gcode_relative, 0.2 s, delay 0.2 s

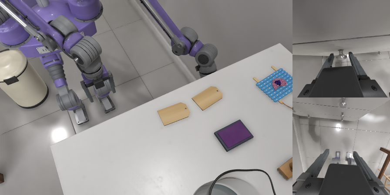R 408 71 706, 0 0 -100, 0 -100 0, 80. L 590 481 572, 47 0 -88, 0 -100 0, 50. Camera 908 40 1435, -48 20 -85, 44 90 -4

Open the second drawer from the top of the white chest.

T2 G91 G1 X-2.2 Y0.1 Z-0.2 A0.0 B0.0 C0.0 S0.1
